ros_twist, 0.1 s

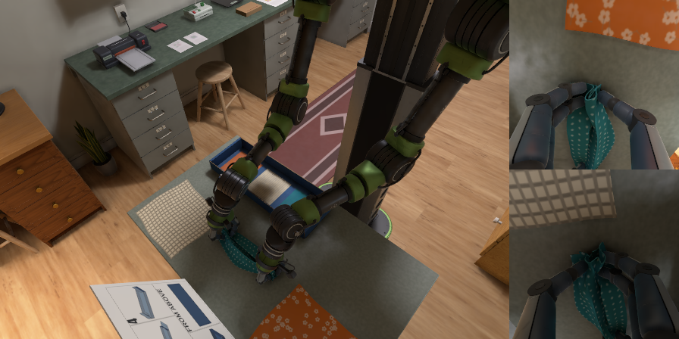R 626 -118 16, -4 -1 -100, -99 9 4, 14, tips 0 -17 143, 12 18 146, -12 11 145. L 623 89 16, 0 0 -100, 100 2 0, 15, tips 0 13 144, 12 -19 144, -12 -18 144. Base. Camera 866 350 950, -41 -49 -77, -71 70 -7

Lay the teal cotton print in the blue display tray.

right_twist: {linear: {x: 0.000, y: -0.001, z: 0.008}, angular: {x: 0.00, y: 0.00, z: 0.00}}
right_gripper: {position: 0.019}
right_thumb: {thumb_x: 0.000, thumb_y: 0.000, thumb_z: 0.000}
right_index: {index_x: 0.000, index_y: 0.000, index_z: 0.000}
right_middle: {middle_x: 0.000, middle_y: 0.003, middle_z: 0.011}
left_twist: {linear: {x: -0.002, y: -0.001, z: 0.008}, angular: {x: 0.00, y: 0.00, z: 0.00}}
left_gripper: {position: 0.019}
left_thumb: {thumb_x: 0.000, thumb_y: 0.000, thumb_z: 0.000}
left_index: {index_x: 0.000, index_y: 0.000, index_z: 0.000}
left_middle: {middle_x: 0.000, middle_y: 0.000, middle_z: 0.000}
cmd_vel: {linear: {x: 0.000, y: 0.000}, angular: {z: 0.00}}
